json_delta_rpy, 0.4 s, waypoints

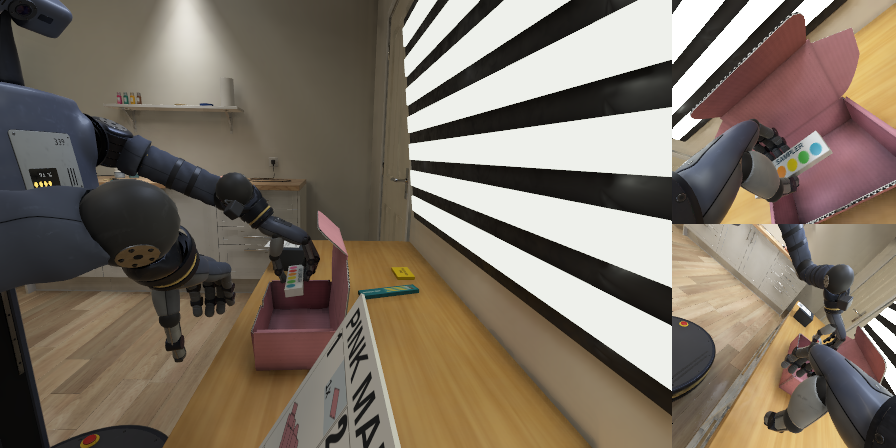R 463 -216 141, -1 16 -99, -6 99 16, 69, tips 15 5 124, 21 88 125, 4 88 125, -12 89 121, -28 91 109. L 575 35 118, 11 1 -99, -99 -6 -11, 34, tips 15 -21 125, 21 -70 125, 4 -70 126, -12 -70 122, -27 -66 109. Base. Camera 653 -605 376, 1 98 -22, 100 -1 2

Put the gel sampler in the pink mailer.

{"right": {"position": {"x": 0.0, "y": 0.4, "z": 0.0}, "thumb": {"thumb_x": -0.1, "thumb_y": 0.5, "thumb_z": 0.8}, "middle": {"middle_x": 0.1, "middle_y": -0.4, "middle_z": -0.4}, "ring": {"ring_x": 0.0, "ring_y": 0.1, "ring_z": 0.0}, "little": {"little_x": -0.1, "little_y": 0.0, "little_z": 0.2}}, "left": {"position": {"x": 6.3, "y": -36.9, "z": -37.3}, "rotation": {"roll": -0.4, "pitch": 5.6, "yaw": 0.0}, "grip": 0.19, "thumb": {"thumb_x": 0.0, "thumb_y": -6.3, "thumb_z": -0.9}, "index": {"index_x": -0.1, "index_y": 1.8, "index_z": -0.4}, "middle": {"middle_x": 0.0, "middle_y": 0.8, "middle_z": -0.2}, "ring": {"ring_x": 0.1, "ring_y": 1.3, "ring_z": -0.8}, "little": {"little_x": -0.1, "little_y": 0.6, "little_z": 0.0}}}
